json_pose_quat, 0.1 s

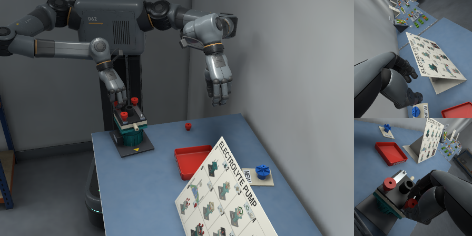R 404 55 179, -1 -1 -100, 84 55 -1, 19, tips 17 28 124, 25 63 124, 6 64 124, -13 40 60. L 654 400 367, -1 1 -100, -94 -34 1, 33, tips 16 -22 124, 26 -72 125, 6 -72 125, -13 -41 67. Base. Camera 1760 263 1066, -82 1 -58, 0 100 2
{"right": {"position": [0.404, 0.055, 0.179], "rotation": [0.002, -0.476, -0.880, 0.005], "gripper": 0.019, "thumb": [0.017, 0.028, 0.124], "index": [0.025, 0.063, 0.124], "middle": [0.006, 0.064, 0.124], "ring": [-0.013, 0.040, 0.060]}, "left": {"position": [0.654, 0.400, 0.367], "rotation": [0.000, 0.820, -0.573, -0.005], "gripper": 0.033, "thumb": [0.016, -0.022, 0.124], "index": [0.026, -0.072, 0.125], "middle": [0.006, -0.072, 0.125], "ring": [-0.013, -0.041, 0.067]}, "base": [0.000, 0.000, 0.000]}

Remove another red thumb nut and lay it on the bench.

{"right": {"position": [0.403, 0.055, 0.179], "rotation": [0.007, -0.344, -0.939, 0.002], "gripper": 0.004, "thumb": [0.018, 0.043, 0.120], "index": [0.025, 0.057, 0.123], "middle": [0.006, 0.058, 0.122], "ring": [-0.013, 0.041, 0.057]}, "left": {"gripper": 0.034, "thumb": [0.017, -0.022, 0.124], "index": [0.025, -0.072, 0.125]}}
